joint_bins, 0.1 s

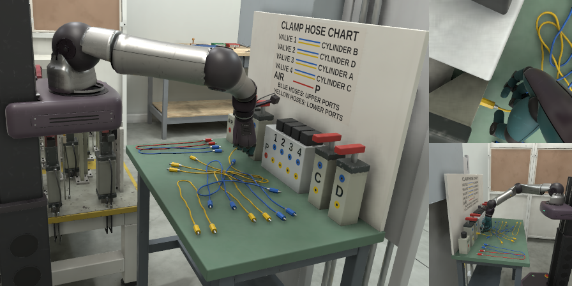R joints 41 93 72 85 87 -54 -24, 639 76 923, 37 70 -61, -12 -61 -78, 12, tips 16 29 106, 18 67 108, 7 44 70, -10 41 61, -22 39 56. Torso joints 847. Base. Camera -162 -1027 1393, 49 81 -33, 86 -50 7

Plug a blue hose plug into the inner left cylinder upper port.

123 119 121 138 114 122 137 30 128 128 128 128 128 128 128 128 128 128 127 129 128 128 129 128 128 128 128
